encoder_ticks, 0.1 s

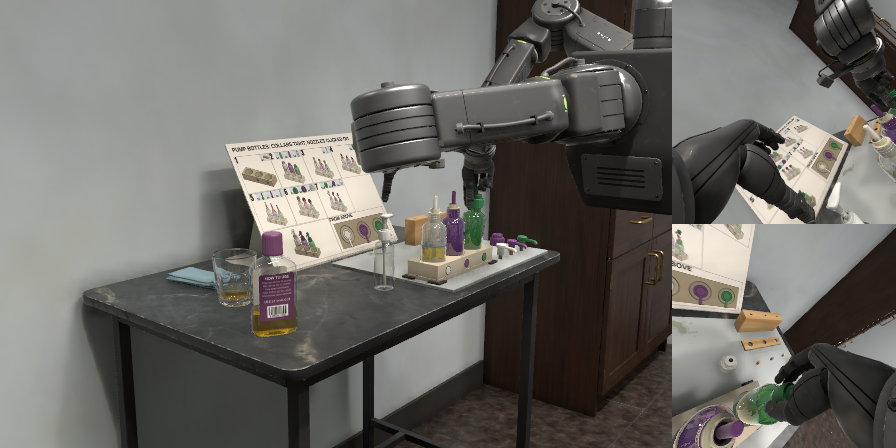R joints 123 15 -134 120 87 -79 155, 442 -128 141, 0 0 -100, 51 -86 0, 24, tips 14 21 105, 20 55 105, 5 59 106, -8 34 53, -18 33 48. L joints 80 76 -94 134 6 -17 76, 476 136 220, 47 -43 -77, -57 51 -64, 80, tips 13 7 104, 18 -86 105, 3 -85 106, -11 -86 103, -24 -86 87. Torso joints 653. Base. Camera -310 1153 397, 65 -73 -20, -75 -66 -1
3452,2215,519,3413,3034,1151,3809,24,14,21,105,20,55,105,5,59,106,-8,34,53,-18,33,48,2957,2913,977,3574,2116,1849,2909,80,13,7,104,18,-86,105,3,-85,106,-11,-86,103,-24,-86,87,653,0,0,2048

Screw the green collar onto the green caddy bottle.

3453,2211,519,3412,3037,1148,3814,9,13,24,103,20,54,105,5,56,105,-8,34,53,-18,33,49,2953,2914,980,3574,2112,1851,2913,80,13,7,105,18,-86,105,4,-86,106,-11,-86,102,-23,-86,87,653,0,0,2048
